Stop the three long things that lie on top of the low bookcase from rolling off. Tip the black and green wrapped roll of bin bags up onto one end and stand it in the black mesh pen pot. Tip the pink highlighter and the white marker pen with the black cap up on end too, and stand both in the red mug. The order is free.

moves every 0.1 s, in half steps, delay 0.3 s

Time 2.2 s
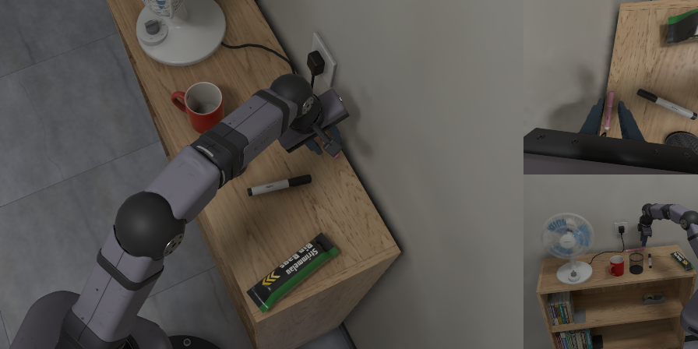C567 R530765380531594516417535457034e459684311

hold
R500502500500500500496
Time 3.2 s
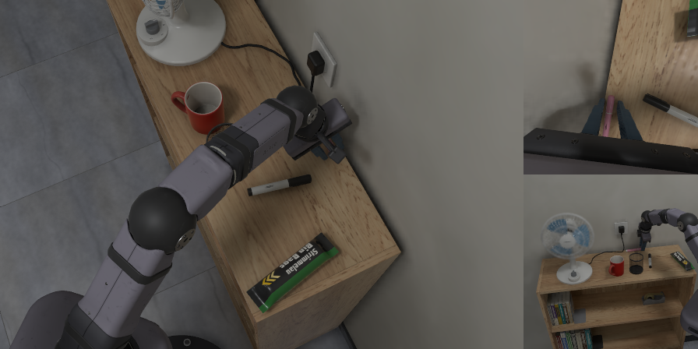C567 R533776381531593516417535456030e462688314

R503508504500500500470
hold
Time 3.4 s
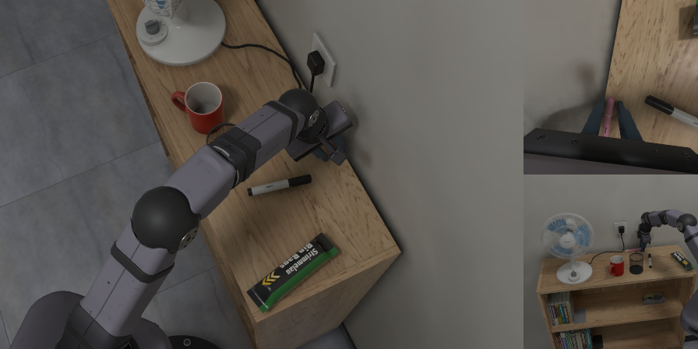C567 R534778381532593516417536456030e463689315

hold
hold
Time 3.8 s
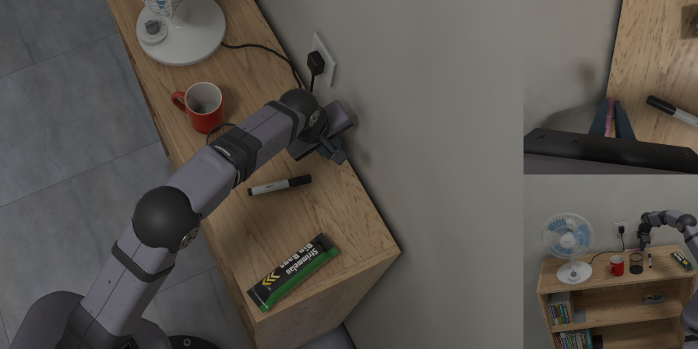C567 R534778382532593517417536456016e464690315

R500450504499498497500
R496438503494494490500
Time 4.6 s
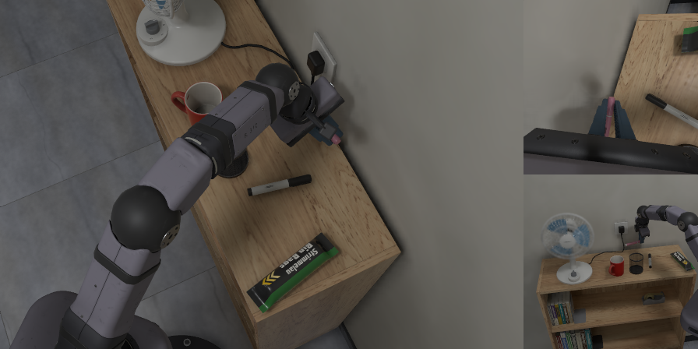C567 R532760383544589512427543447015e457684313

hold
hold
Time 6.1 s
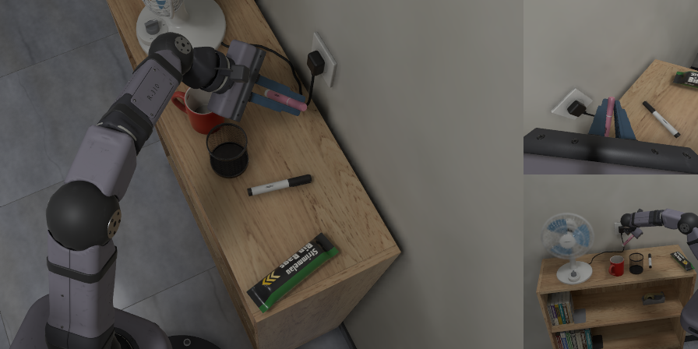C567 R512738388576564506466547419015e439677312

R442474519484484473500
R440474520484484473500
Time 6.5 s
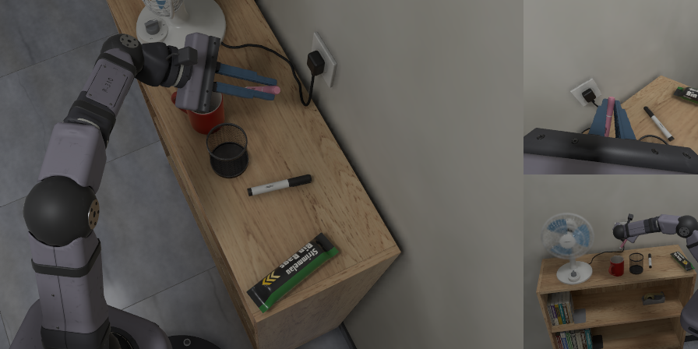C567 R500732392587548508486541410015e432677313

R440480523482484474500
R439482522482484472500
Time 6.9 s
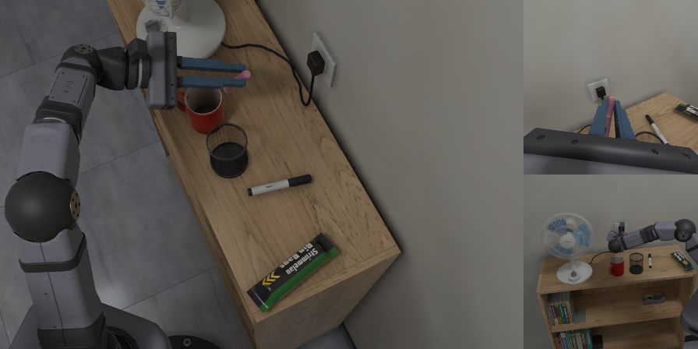C567 R486727397594531515505529405015e425678315

R442494523484484473500
R448496520484484473500
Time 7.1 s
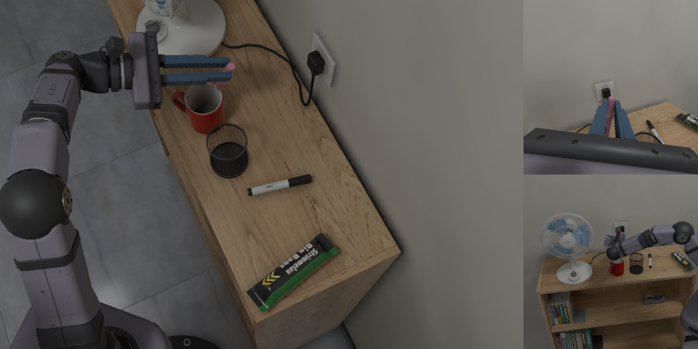C567 R480725399596522519514522403015e422679316

R460502514486486478500
R473508509488490483500
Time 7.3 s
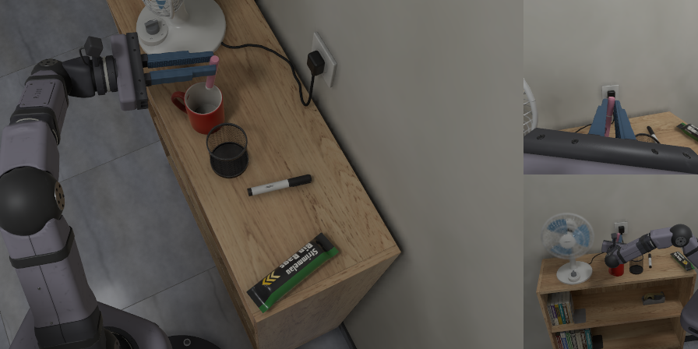C567 R473724402596513523522514403015e418680318

R488506506494494490500
hold
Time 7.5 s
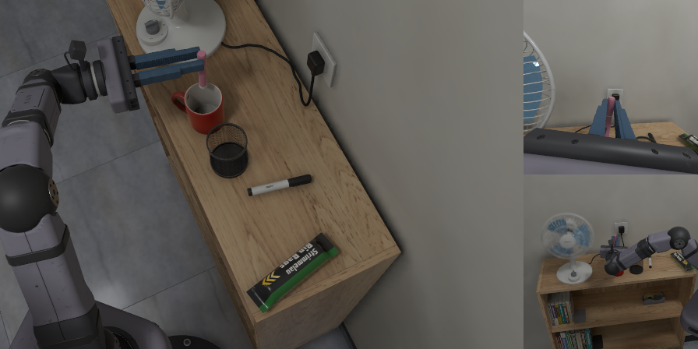C567 R467724404596505528528506404015e416682319

hold
hold
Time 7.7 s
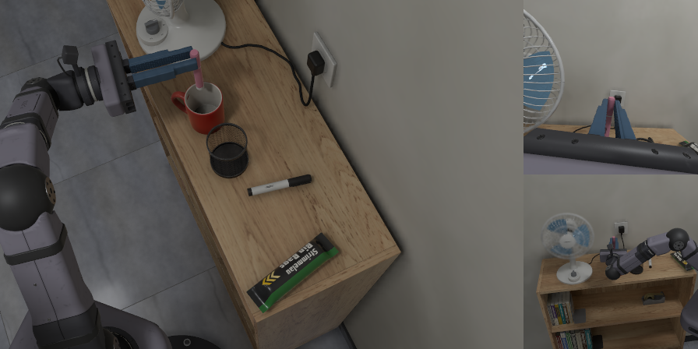C567 R465724405595501531531500405015e414683320

R498528499
R497560501
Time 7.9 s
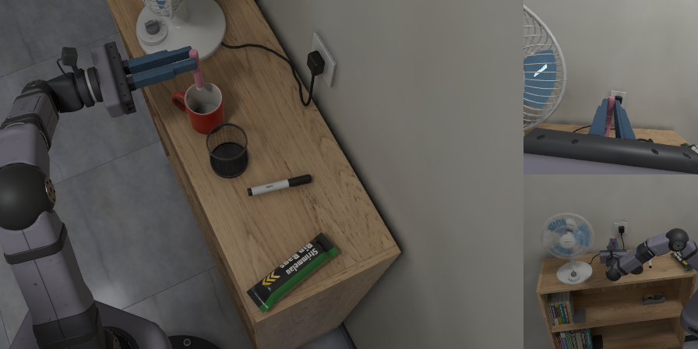C567 R465725405595500532532500405015e414683320

R497582501
R499588502
R500580500
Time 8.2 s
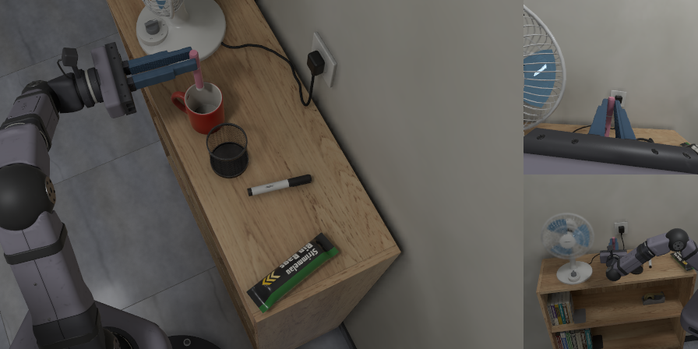C567 R465727405595501532532500405015e414684321

R500564500
R500544500
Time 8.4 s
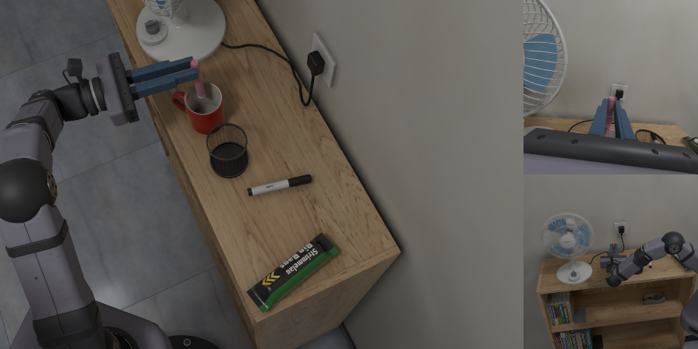C567 R465735405595500532532500405015e413688325

R500528500
R500514500
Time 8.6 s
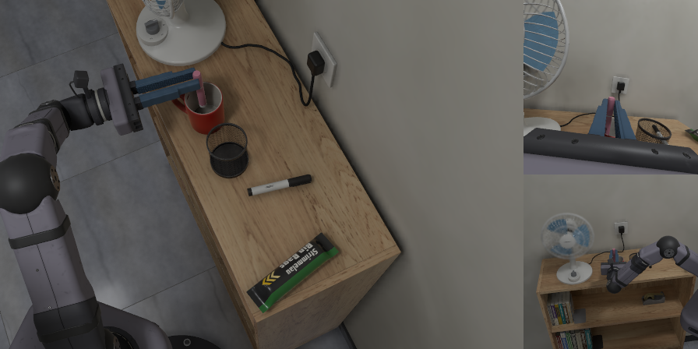C567 R465745405595500532532500405015e412692329

R500506500500500500520
R500502500
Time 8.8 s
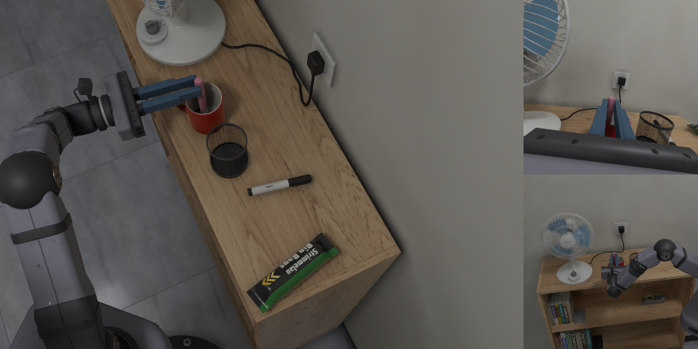C567 R465750405595500532532500405015e411695331

R501502498
hold
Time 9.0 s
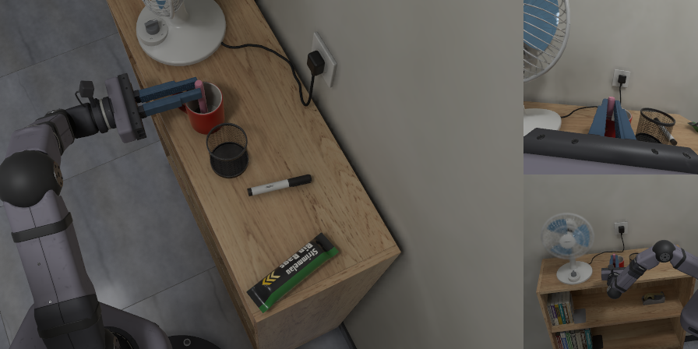C567 R465752405595500532532500405015e411696331

R500500500
hold
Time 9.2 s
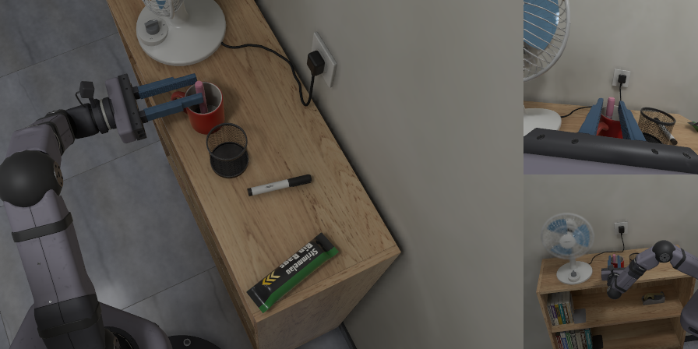C567 R465752405595500532532500405035e411696332

hold
R483488494
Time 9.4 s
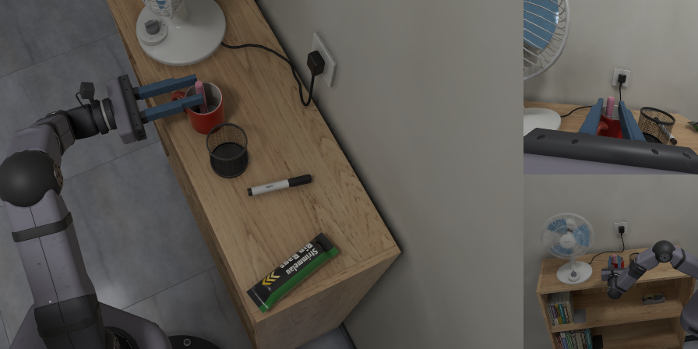C567 R465752405595500532532500405035e411696332

R464476487
R447464481
R440458476499500502500
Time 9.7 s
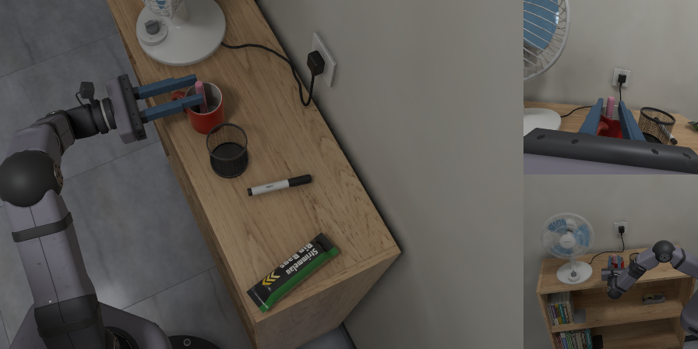C567 R464752405595500532532500405035e411696332

R458448462498502508500
R485442448497502516500
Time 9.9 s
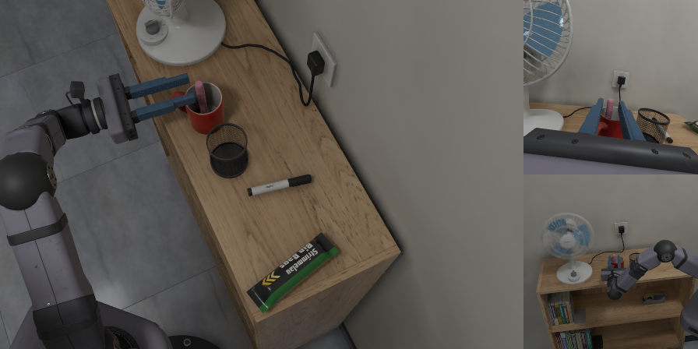C567 R459749403595500532532500405035e409695330

R519452436495502524500
R548470428495502529500
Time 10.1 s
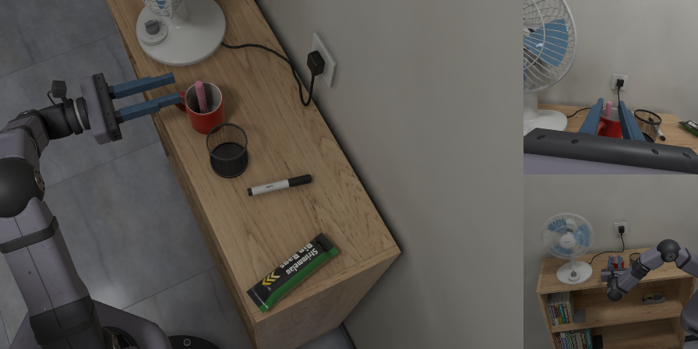C567 R453744400595502532532500405035e406692326

R564490426494504531500
R566504427493504532500
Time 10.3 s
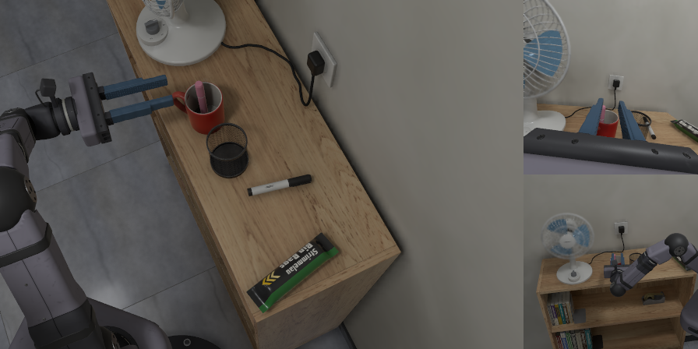C567 R452737394594509532532501405035e407684319

R565518429493502532500
R562528430493502532500
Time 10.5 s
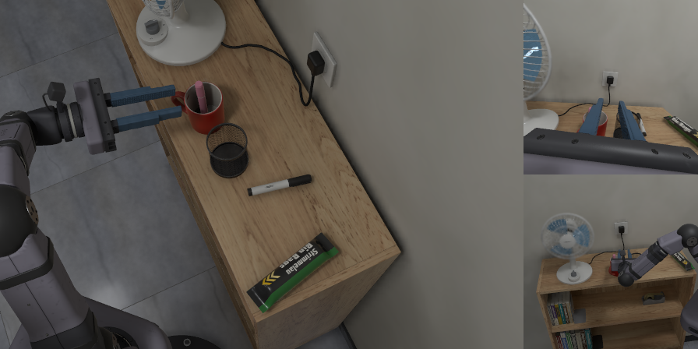C567 R459735386593520531531503405035e412676310

R560542434493502532500
R558554439494502531500
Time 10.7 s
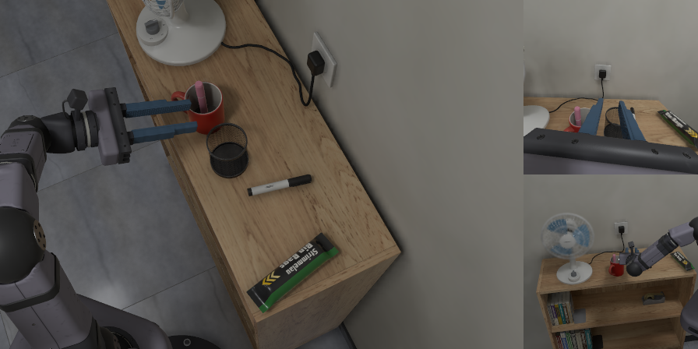C567 R466736378590532530530504405035e418670300

R554566446494504531500
R551572453493504532500
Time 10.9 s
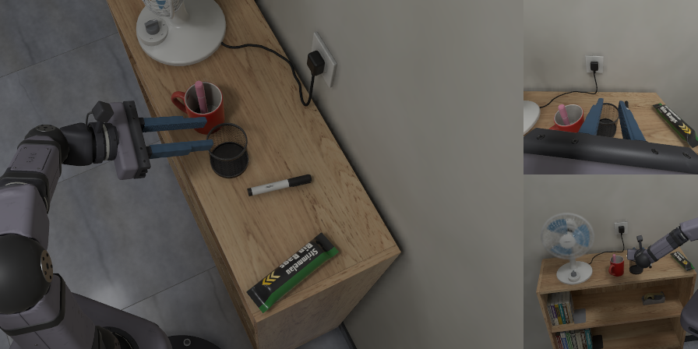C567 R473739370586543528529506404035e423667290

R544574463493502532500
R534568474494500531500
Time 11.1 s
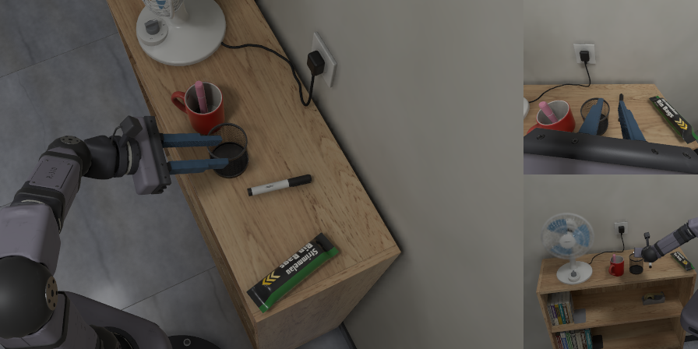C567 R479746364580553527528507404035e426665283

R522558486494500526500
R512542497495502520500
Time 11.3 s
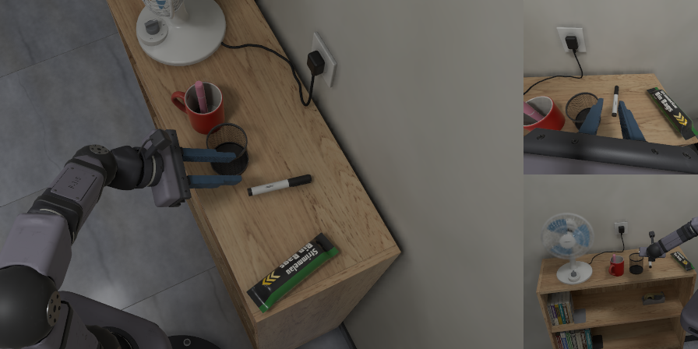C567 R485754359573563524525508404035e427665281

R506522501
R502508501
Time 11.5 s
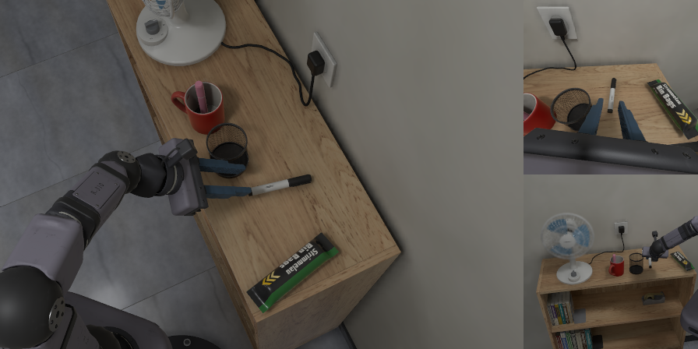C567 R488761357566572523525508403035e428665280

R499500497500500500500
hold
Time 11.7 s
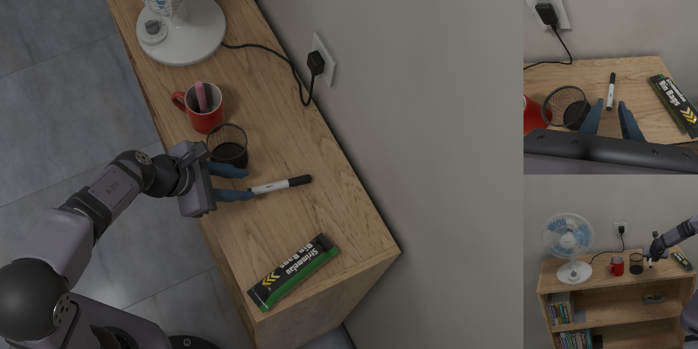C567 R489765357561576521523508403035e429665283

hold
R507522503
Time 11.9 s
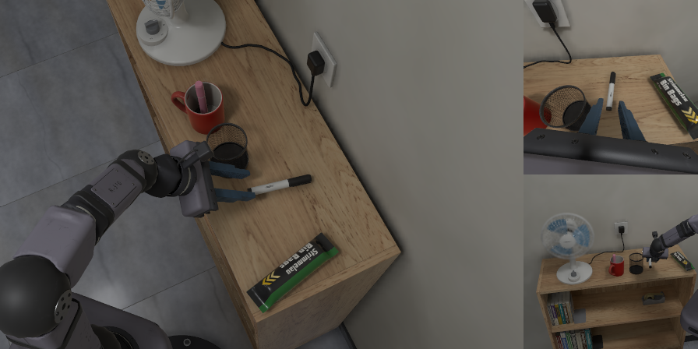C567 R489766357561576521523508403035e430665283

R513542506499500502500
R514546509
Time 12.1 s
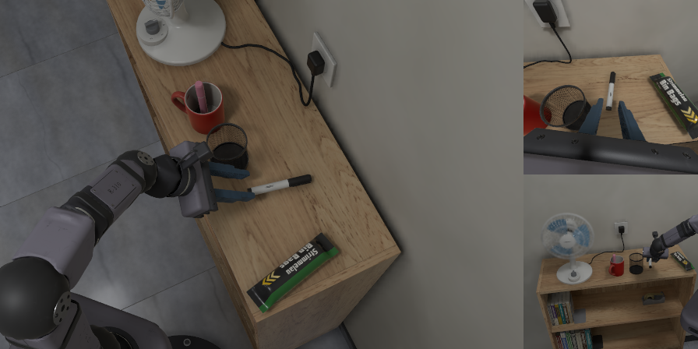C567 R489766357561576521523508403035e430665283

R512538508
R509528504
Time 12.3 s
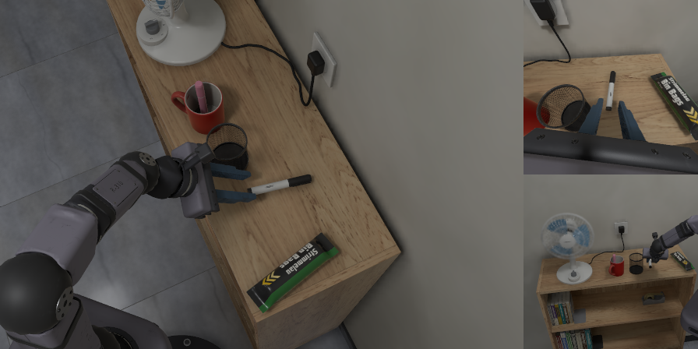C567 R490769357561576521523508403035e430665285

R508520502
R505512503
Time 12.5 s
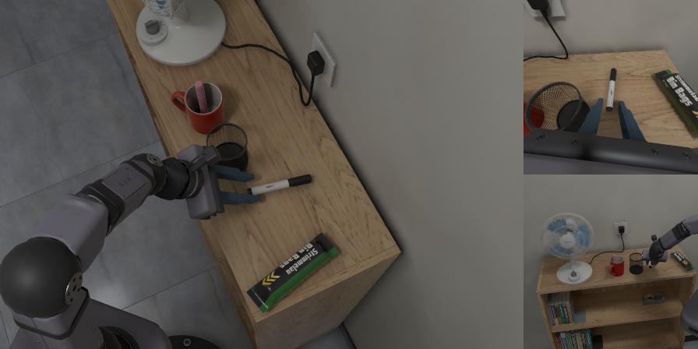C567 R492774358561577521523508403035e432666289

R503508504
hold
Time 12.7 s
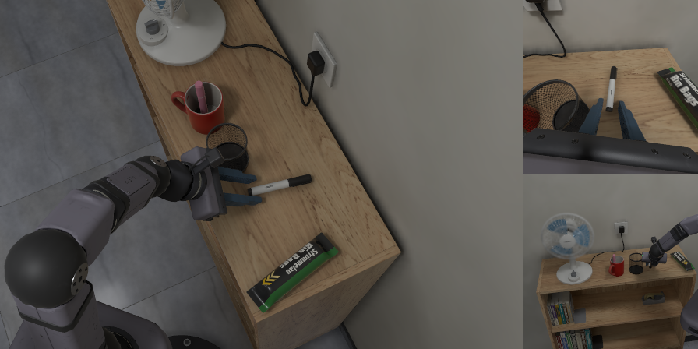C567 R493776358561577521523508403035e433667292

R500500500
R501500498500500500464
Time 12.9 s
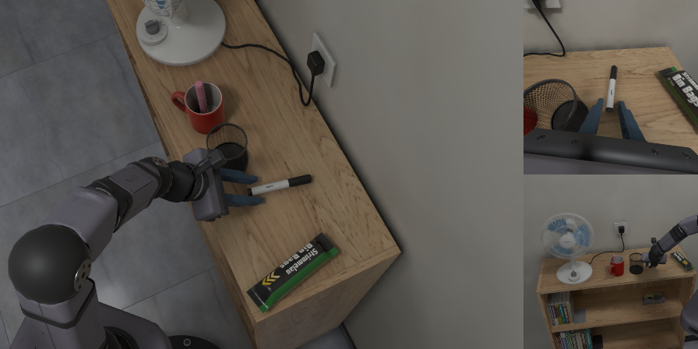C567 R493778359561577521523508403035e434668294

hold
R500500500
